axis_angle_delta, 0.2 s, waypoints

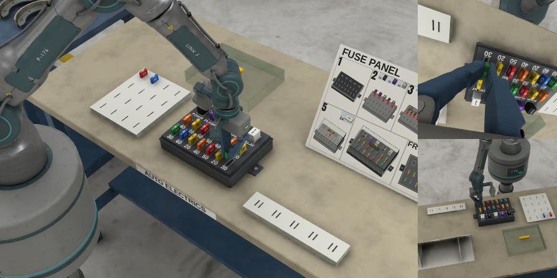R 377 -392 95, 0 5 -100, 18 98 5, 8. Base. Camera -553 -984 1221, 59 41 -70, 50 -86 -8

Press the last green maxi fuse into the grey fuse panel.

position: 0.0 0.0 -0.3; rotation: -0.98 -0.17 -0.12 0.3; gripper: 0.0
base: 0.1 -0.1 0.0
